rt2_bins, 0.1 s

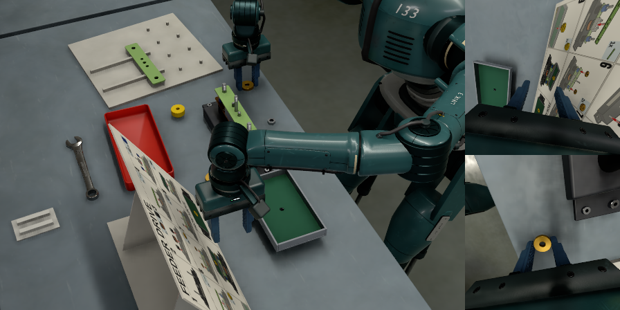R 284 -301 13, -1 0 -100, 100 -8 -1, 33. L 584 222 151, 0 -1 -100, 100 -8 0, 50. Base. Camera 933 973 1128, -31 -65 -69, -90 44 -2

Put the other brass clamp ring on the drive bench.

0 128 128 128 127 128 128 149 128 128 128 128 128 128 138 128 128 128
